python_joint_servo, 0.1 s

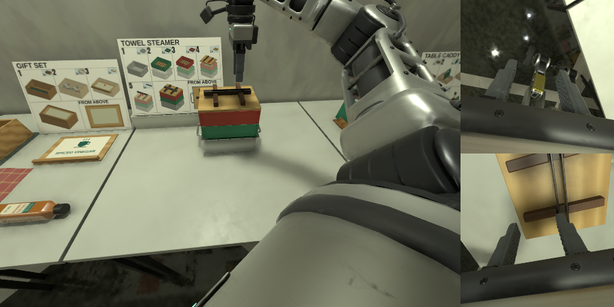R joints 112 59 -90 78 -83 109 145, 470 -393 292, 1 0 -100, 82 -57 1, 50. L joints 105 70 -84 126 -74 103 -108, 330 265 232, 0 0 -100, 23 -97 0, 55. Torso joints 434. Base. Head -40 46. Camera 102 -52 458, 53 -45 -72, -64 -77 0
right.servo_j([1.946, 1.031, -1.577, 1.362, -1.446, 1.910, 2.529])
right.gripper.move(0.050)
left.servo_j([1.836, 1.216, -1.470, 2.200, -1.284, 1.792, -1.891])
left.gripper.move(0.055)
torso.move(0.434)
base.move(0.000, 0.000, 0.000)
head.move(-0.699, 0.800)

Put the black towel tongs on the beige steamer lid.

right.servo_j([2.002, 1.132, -1.613, 1.518, -1.399, 1.922, 2.591])
left.servo_j([1.837, 1.215, -1.469, 2.199, -1.283, 1.793, -1.891])
